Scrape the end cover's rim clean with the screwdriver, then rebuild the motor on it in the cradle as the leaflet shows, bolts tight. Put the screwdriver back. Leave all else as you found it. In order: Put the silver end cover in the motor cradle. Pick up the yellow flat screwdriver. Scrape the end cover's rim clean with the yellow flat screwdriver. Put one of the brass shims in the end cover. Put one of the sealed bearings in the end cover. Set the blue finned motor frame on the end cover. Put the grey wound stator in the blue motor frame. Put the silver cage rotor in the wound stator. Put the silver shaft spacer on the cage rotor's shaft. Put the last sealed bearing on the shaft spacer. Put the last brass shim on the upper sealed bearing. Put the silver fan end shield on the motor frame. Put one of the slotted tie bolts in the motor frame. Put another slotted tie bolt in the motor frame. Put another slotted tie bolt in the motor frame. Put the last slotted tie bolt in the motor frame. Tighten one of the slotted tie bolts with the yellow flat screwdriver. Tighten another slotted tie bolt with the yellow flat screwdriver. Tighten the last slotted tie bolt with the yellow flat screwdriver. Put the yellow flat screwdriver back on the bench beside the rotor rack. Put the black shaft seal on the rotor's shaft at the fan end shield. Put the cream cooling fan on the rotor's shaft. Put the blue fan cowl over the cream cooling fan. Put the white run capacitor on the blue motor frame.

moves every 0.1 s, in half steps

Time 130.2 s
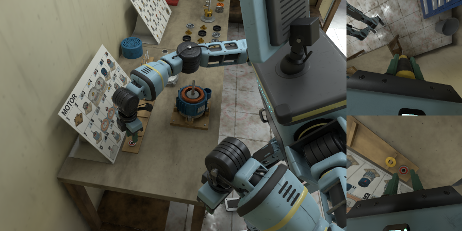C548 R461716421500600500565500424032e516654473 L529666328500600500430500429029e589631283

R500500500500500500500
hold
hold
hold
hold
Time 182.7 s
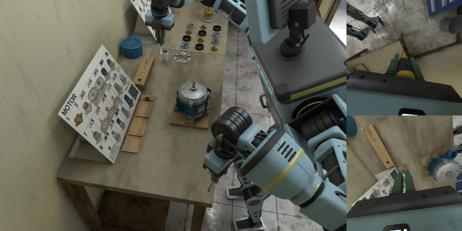C548 R489660505499600501594501465008e543626557 L534666350500600500430500429029e594631304

R554486392500490500500
R556492392499490498500
R556496393499492498500e478476451
R556498392500492500500e478474444
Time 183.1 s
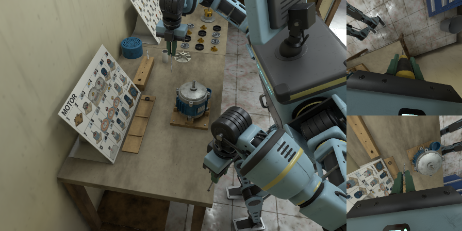C548 R501658481499600501596501472008e538622548 L534666350500600500430500429029e594631304

R557500389500490500500e477476436
R558502391499490498500e476478430
R556502393499490498500e479480426
R552508399500490500500e481486426
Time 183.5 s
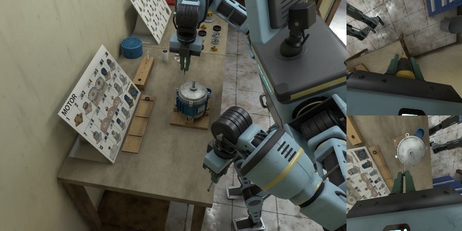C548 R514658458500600502598501479008e533617532 L534666350500600500430500429029e594631304

R546520410500492500500e483494429
R530532441498494501500e487504456
R514540471498496501500e491510482
R503528492
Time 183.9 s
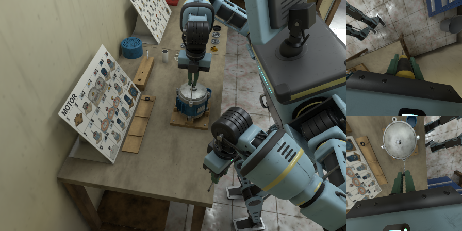C548 R520665446499600502599501483008e530617522 L534666350500600500430500429029e594631304

hold
R500500500
hold
hold
hold
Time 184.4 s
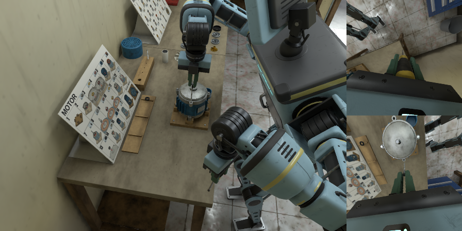C548 R520666446499600502599501483008e530617522 L534666350500600500430500429029e594631304

R499508509
R500518517
R501522514
R500522506
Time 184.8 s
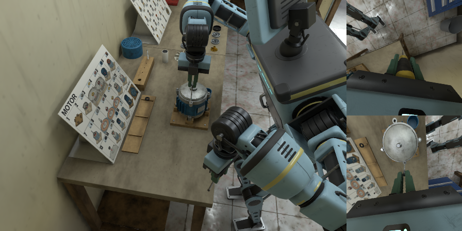C548 R520669449499600501599501483008e530619524 L534666350500600500430500429029e594631304

R500514500
hold
hold
hold
R500526500
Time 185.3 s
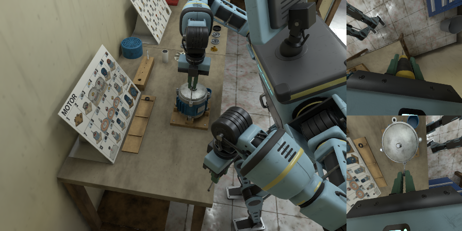C548 R520670449499600502599501483008e529620524 L534666350500600500430500429029e594631304

R500550500
R500560500
R500556500e492522501
R500544500e494516502
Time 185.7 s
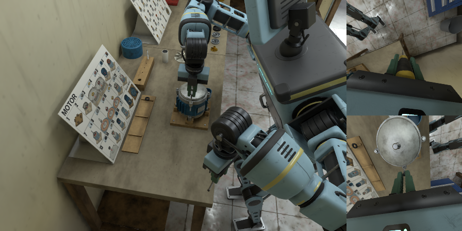C548 R520682449499600502599501483008e527625524 L534666350500600500430500429029e594631304

R500528500e497510503
R501514502
hold
hold
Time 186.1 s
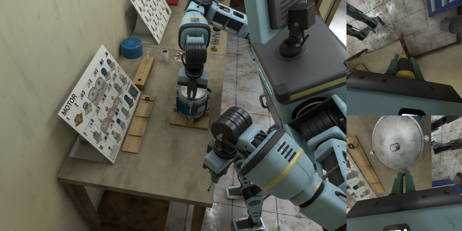C548 R520686449499600501599501483008e527627525 L534666350500600500430500429029e594631304

hold
R500500500500500500516
hold
hold
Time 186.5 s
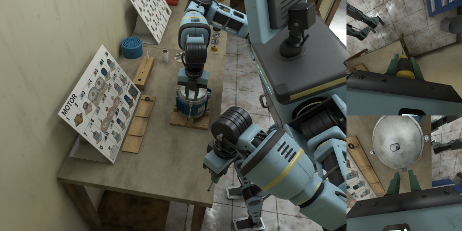C548 R520686449499600501599501483024e527627525 L534666350500600500430500429029e594631304

hold
R500496500
R499474503
R491452510500502500500
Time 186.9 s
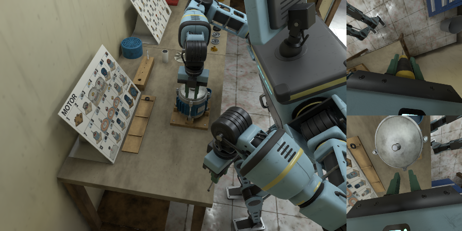C548 R520682449499600501599501483024e527626525 L534666350500600500430500429029e594631304

R468454539499506498500
R443468568499508498500
R431492586500510500500e518512566
R428510594500510500500e519516563
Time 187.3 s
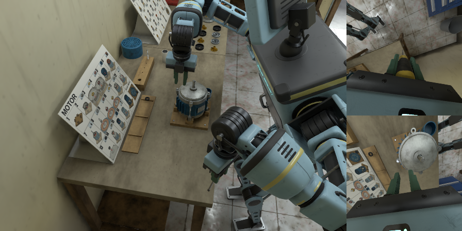C548 R507677465500600501597501476024e530626535 L534666350500600500430500429029e594631304

R427516596500510500500e520520561
R425518597500510500500e516526552
R429518597500508500500e517526547
R435520601500508500500e520520546
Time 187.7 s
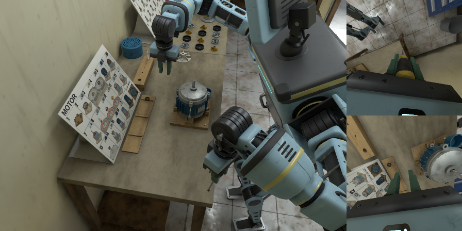C548 R491681486501600500595500470024e534631548 L534666350500600500430500429029e594631304

R442520607501510502500
R448520611501510502500
R453524614500510500500
R457522612500510500500e520518535
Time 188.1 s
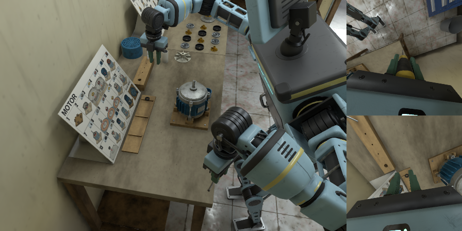C548 R479686511501600500593499463024e539636557 L534666350500600500430500429029e594631304

R461520613501510502500e521512530
R466516615501510502500e519512527
R471518615500510500500e518514523
R473522614500508500500e513512516
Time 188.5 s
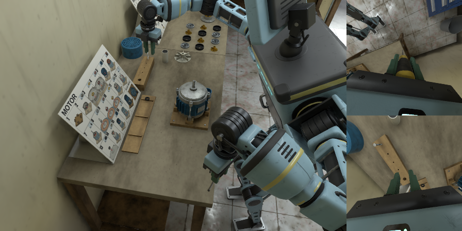C548 R472691536501600499590499456024e543639563 L534666350500600500430500429029e594632304

R474522612500508500500
R479518603501508502500
R485518581503508501500
R489510558
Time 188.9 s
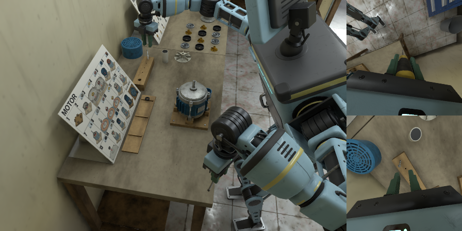C548 R468694556501600500587499451024e544642565 L534666350500600500430500429029e594631304

R492504529500502500500
R497500508
hold
hold
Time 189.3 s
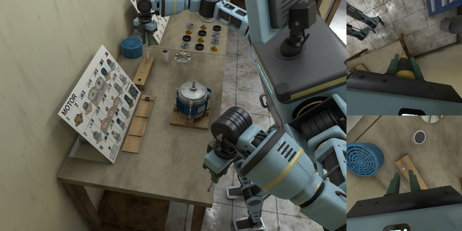C548 R467695559501600499587499451024e544643564 L534666350500600500430500429029e594631304

hold
R499522503
R499542503
R499546503
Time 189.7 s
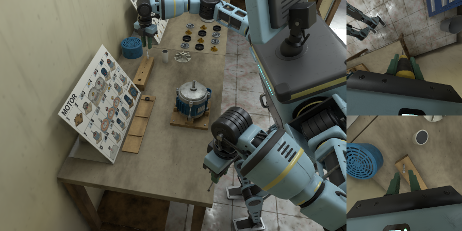C548 R467700559501600500587499451024e544645565 L534666350500600500430500429029e594631304

R498536501
R500522500
hold
hold
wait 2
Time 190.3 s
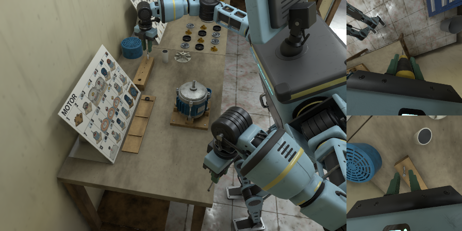C548 R467704559500600500587499451024e544647565 L534666350500600500430500429029e594631304

R500500500500500500476
hold
hold
hold
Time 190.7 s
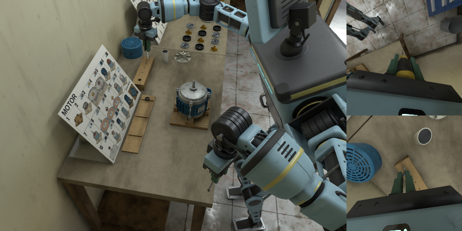C548 R467704559500600500587499451008e544647565 L534666350500600500430500429029e594631304

hold
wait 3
R500472500
R502446499e502474499
R502440499e499470496
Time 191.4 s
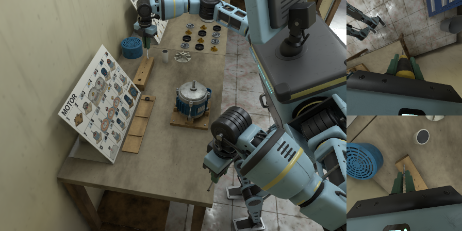C548 R467699559500600500587500451008e544645565 L534666350500600500430500429029e594631304

R502450499e500476496
R500470500
hold
hold
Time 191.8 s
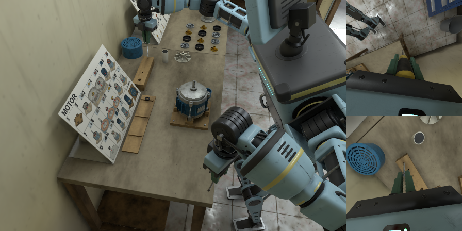C548 R467692559501600500587499451008e544641564 L534666350500600500430500429029e594631304

hold
hold
R508490477500496500500
R519478449500492500500
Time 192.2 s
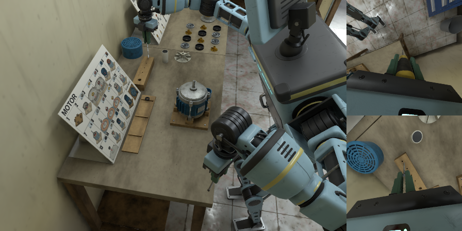C548 R468690556500600500588499452008e544641564 L534666350500600500430500429029e594631304

R530468425500490500500
R538462407500486500500
R541458397500484500500e506478500
R542456395499484498500e501474493
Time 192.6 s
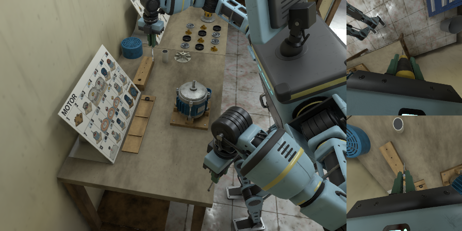C548 R477682535500600500592501462008e547638566 L534666350500600500430500429029e594631304

R542456395497484499500e492476486
R544458394497484499500e491474482
R546456393499484498500
R544456394499484498500
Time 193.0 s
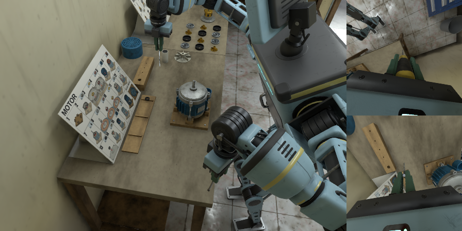C548 R487672512500600500596500473008e545632562 L534666350500600500430500429029e594631304

R544460394499484498500
R543458392498482501500e476470456
R544458394498482501500e475466450
R542460395499484498500e475466443
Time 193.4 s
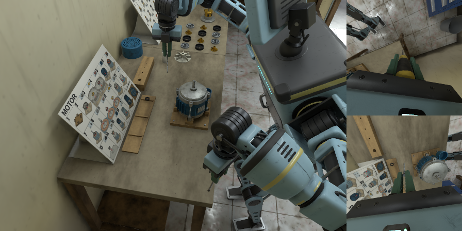C548 R496663489500600500599500486008e540625553 L534666350500600500430500429029e594631304

R544458394499484498500e477462436
R544460394500484500500e479462431
R542458395498484501500e481464426
R542458395497484499500e482466419
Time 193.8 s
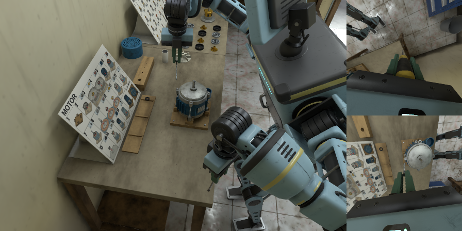C548 R506654465500600499600500499008e535617537 L534666350500600500430500429029e594631304

R540460400499484498500e487470419
R537462405500486500500e492472421
R530470425498490501500e498476436
R520478449498492501500
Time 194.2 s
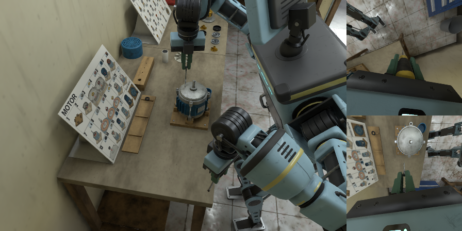C548 R514646447500600499600500508008e533611520 L534666350500600500430500429029e594631304

R510490477
R504496494500498500500
R500500500
hold
B500500499
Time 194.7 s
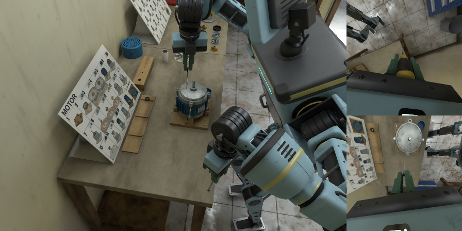C548 R514646445501600499600500510008e533610517 L534666350500600500430500429029e594631304

B498499490
B495496473
B492493456
B489491445
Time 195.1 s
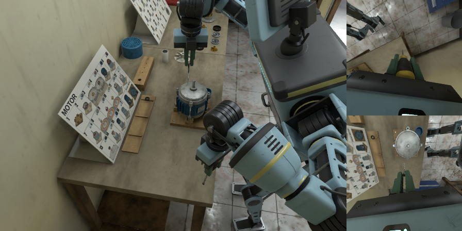C548 R516646455501600500600499502008e541610526 L529666359500600500424500435029e585631309

B488490441
B489490444
B491492453
B494495469
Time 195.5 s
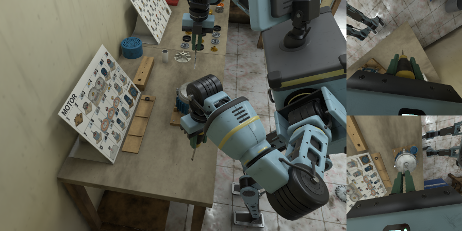C548 R524646478500600499599500485008e560610543 L521666381500600500415500448029e567631322

B497498487
hold
hold
hold
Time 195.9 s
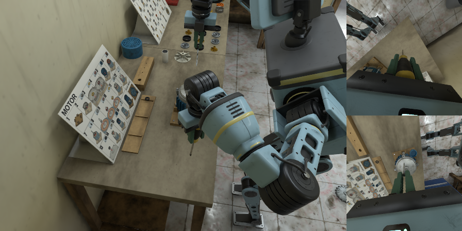C548 R526646480500600499599500483008e563610545 L520666383500600500413500450029e565631324

hold
hold
hold
hold
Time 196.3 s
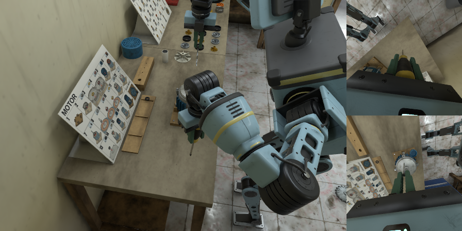C548 R526646480500600499599500483008e563610545 L520666383500600500413500450029e565631324

R500522500
R501548502
R499568503
R498576501e489530515
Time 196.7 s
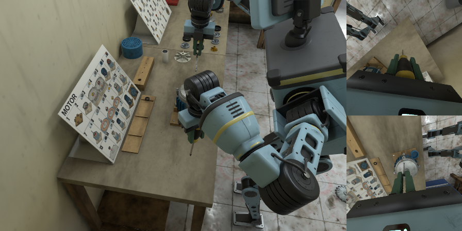C548 R525657480500600499599499483008e561614547 L520666384500600500413500450029e565631324

R500566500e492524512
R500546500e495518509
R501526502
hold
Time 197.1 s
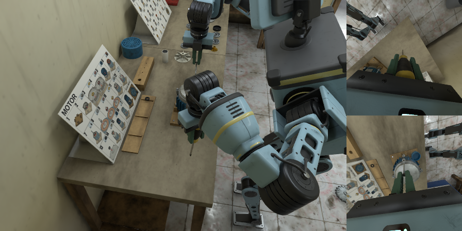C548 R525666481500600499599500483008e560618549 L520666384500600500413500450029e565631324

hold
hold
hold
R501508508
R501518514
